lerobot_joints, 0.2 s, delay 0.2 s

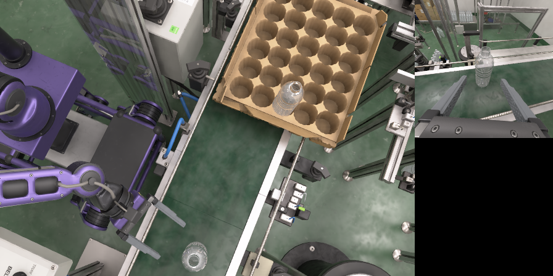R joints -93 -41 -94 136 -125 40 -76, 516 -137 172, 77 -21 -61, -26 -96 -1, 80. Torso joints 54. Camera 578 -57 1048, -8 19 -98, 92 40 0
{"j1.pos": -93.3, "j2.pos": -40.8, "j3.pos": -94.5, "j4.pos": 136.2, "j5.pos": -125.4, "j6.pos": 40.1, "j7.pos": -76.3, "grip.pos": 99, "t1.pos": 54.1}

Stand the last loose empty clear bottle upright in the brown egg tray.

{"j1.pos": -97.5, "j2.pos": -42.8, "j3.pos": -98.3, "j4.pos": 133.7, "j5.pos": -127.1, "j6.pos": 41.0, "j7.pos": -76.3, "grip.pos": 99, "t1.pos": 54.1}
